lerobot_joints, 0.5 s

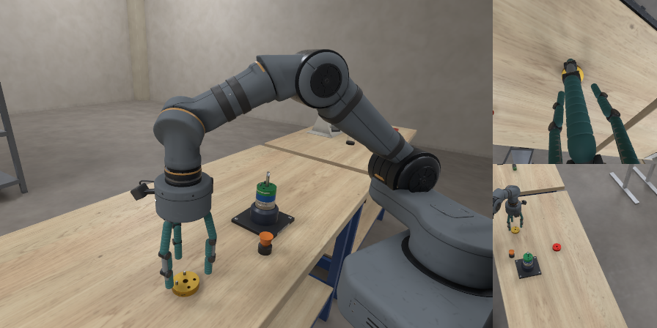R joints 19 -90 46 74 -20 71 141, 353 377 916, 0 -1 -100, -100 -1 0, 76. Torso joints 745. Base. Camera -79 516 1323, 79 -49 -36, -50 -86 7
{"j1.pos": 18.6, "j2.pos": -90.1, "j3.pos": 46.1, "j4.pos": 73.5, "j5.pos": -20.0, "j6.pos": 71.3, "j7.pos": 141.3, "grip.pos": 60, "t1.pos": 745.2, "forward.pos": 0.0, "left.pos": 0.0, "turn_left.pos": 0.0}

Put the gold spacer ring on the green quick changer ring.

{"j1.pos": 20.6, "j2.pos": -92.2, "j3.pos": 47.9, "j4.pos": 71.8, "j5.pos": -19.4, "j6.pos": 70.4, "j7.pos": 145.0, "grip.pos": 60, "t1.pos": 743.6, "forward.pos": 0.0, "left.pos": 0.1, "turn_left.pos": 0.0}
